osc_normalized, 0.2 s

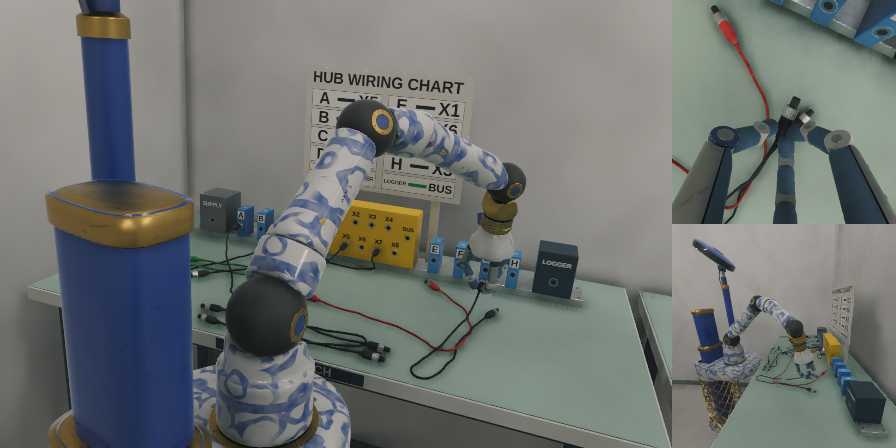R 624 -124 70, 22 12 -97, 9 -99 -10, 7, tips 0 -16 146, 7 8 144, -5 6 143. Base. Camera -480 -447 545, 80 51 -31, 55 -83 6

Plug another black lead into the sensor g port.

[0.000, 0.000, 0.000, 0.000, 0.000, 0.000, 1.00, 0.000, 0.000, 0.000, 0.000, 0.000, 0.000, 0.000, 0.000, 0.000, 0.000, 0.000, 0.000]
